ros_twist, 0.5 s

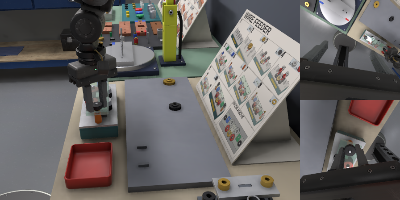R 346 -364 97, 0 0 -100, -96 -29 0, 29. L 457 -10 447, 0 0 -100, 0 -100 0, 110. Camera 196 -1110 504, 33 82 -47, 93 -38 -2

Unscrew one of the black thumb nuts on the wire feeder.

right_twist: {linear: {x: 0.000, y: 0.000, z: 0.000}, angular: {x: 0.00, y: 0.00, z: 0.59}}
right_gripper: {position: 0.026}
left_twist: {linear: {x: 0.000, y: 0.000, z: 0.000}, angular: {x: 0.00, y: 0.00, z: 0.00}}
left_gripper: {position: 0.110}
